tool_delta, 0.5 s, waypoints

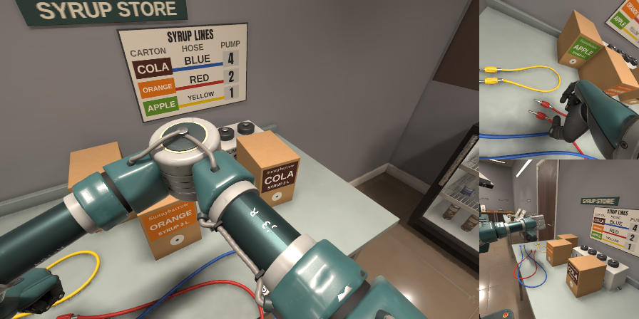R -353 442 146, -7 99 -10, -7 10 99, 17, tips 17 24 106, 17 69 107, 6 44 74, -10 40 66, -21 39 60. Base. Head -30 36. Camera 1417, 0 59 81, 100 0 0

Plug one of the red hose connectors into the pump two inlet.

R497501563490501489501t500500500i500500500m500500500r499500500l500500500 B500500500
